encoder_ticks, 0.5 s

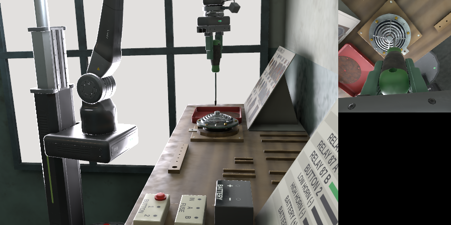R joints 0 26 66 0 89 24, 561 -67 272, 0 0 -100, -41 -91 0, 31. Torso joints 424. Base. Camera 893 -1253 378, -38 90 -23, 92 38 -4
2050,2339,2794,2048,3058,2319,31,424,0,0,2048

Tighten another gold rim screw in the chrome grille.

2009,2349,2773,2048,3071,1658,21,424,0,0,2048
